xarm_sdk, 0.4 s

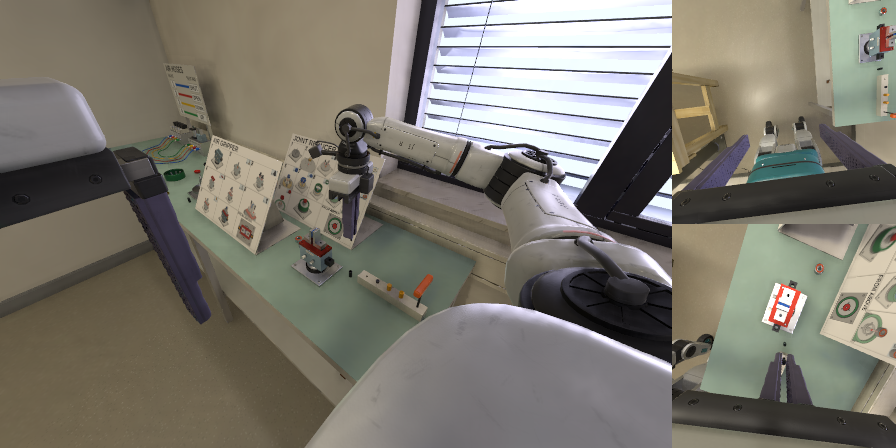R 427 -479 162, 0 0 -100, 20 -98 0, 9. L 304 -25 363, 0 0 -100, 0 -100 0, 128. Base. Head -50 35. Camera 127 -68 541, 53 -63 -57, -77 -64 0
right.set_servo_cartesian([426.8, -479.2, 162.2, 179.9, 0.0, 11.7])
right.set_gripper_position(58)
left.set_servo_cartesian([304.1, -25.1, 363.3, 179.9, -0.1, 0.1])
left.set_gripper_position(850)
base.move(0.0, 0.0, 0.0)
head.move(-49.9, 35.0)

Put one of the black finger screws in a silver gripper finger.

right.set_servo_cartesian([512.4, -455.9, 192.7, 180.0, 0.0, 2.5])
right.set_gripper_position(3)
left.set_servo_cartesian([303.9, -24.9, 363.4, 179.9, 0.0, 0.1])
